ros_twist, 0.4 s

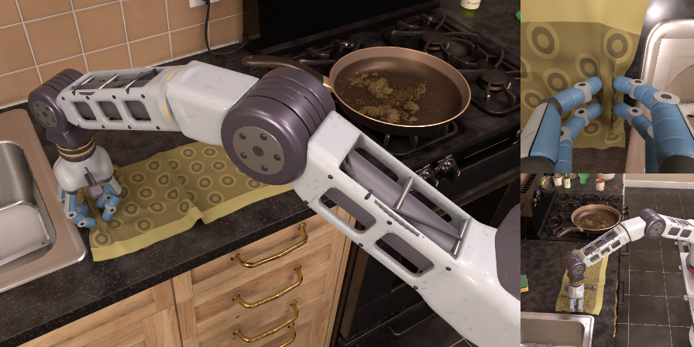R 922 386 24, 0 0 -100, -4 100 0, 13, tips 18 -13 146, 18 16 146, -18 16 146, -18 -14 146. Base. Camera 196 469 772, 62 -37 -69, -50 -87 2

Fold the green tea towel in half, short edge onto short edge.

twist: {linear: {x: 0.000, y: 0.000, z: 0.000}, angular: {x: 0.00, y: 0.00, z: 0.00}}
gripper: {position: 0.003}
thumb: {thumb_x: 0.000, thumb_y: 0.011, thumb_z: 0.002}
index: {index_x: 0.000, index_y: -0.006, index_z: 0.002}
middle: {middle_x: 0.000, middle_y: -0.006, middle_z: 0.002}
ring: {ring_x: 0.000, ring_y: 0.012, ring_z: 0.002}
cmd_vel: {linear: {x: 0.000, y: 0.000}, angular: {z: 0.000}}
